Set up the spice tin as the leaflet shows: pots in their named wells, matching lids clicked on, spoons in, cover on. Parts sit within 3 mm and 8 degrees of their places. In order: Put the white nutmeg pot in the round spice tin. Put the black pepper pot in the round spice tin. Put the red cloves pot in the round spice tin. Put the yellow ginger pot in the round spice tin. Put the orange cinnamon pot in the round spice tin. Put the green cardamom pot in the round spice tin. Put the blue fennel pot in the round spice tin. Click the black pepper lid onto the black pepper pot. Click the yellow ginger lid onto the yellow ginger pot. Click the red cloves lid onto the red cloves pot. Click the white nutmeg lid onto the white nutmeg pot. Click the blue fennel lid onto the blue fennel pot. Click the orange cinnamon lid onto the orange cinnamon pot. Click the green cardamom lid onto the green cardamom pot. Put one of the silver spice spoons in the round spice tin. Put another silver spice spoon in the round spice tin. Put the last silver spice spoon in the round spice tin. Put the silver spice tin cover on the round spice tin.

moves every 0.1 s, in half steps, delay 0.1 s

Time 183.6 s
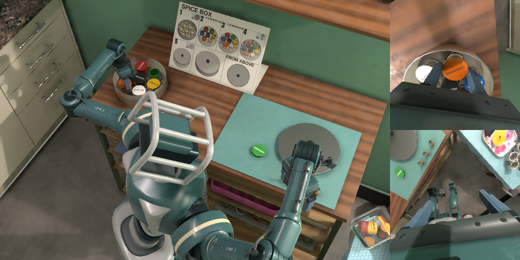C554 R561806410500600502542502409110e532759341 L406872581500600502448498585057e374821513

L500498500
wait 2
L500504500
L502508500
L502512500
L500512500
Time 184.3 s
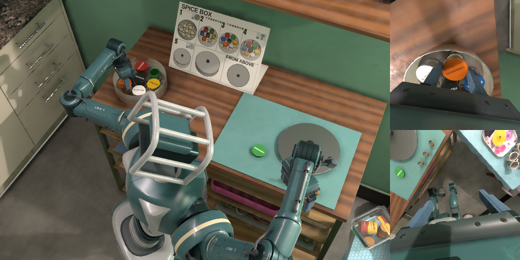C554 R561806410500600502542502409110e532759341 L407873581500600502448498585057e374820513

L498512500
L498512500
L500510500e500510498
L500508500
hold
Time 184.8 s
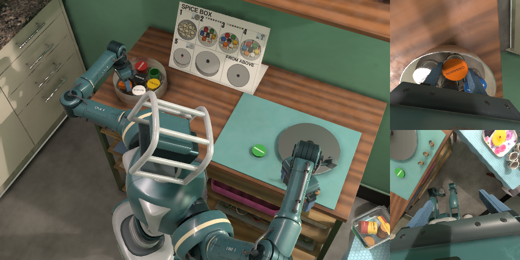C554 R561806410500600502542502409110e532758341 L406875581500600502448498585057e374822513

hold
hold
L500506500500500500514
L500506500500500500507
L500506500
hold
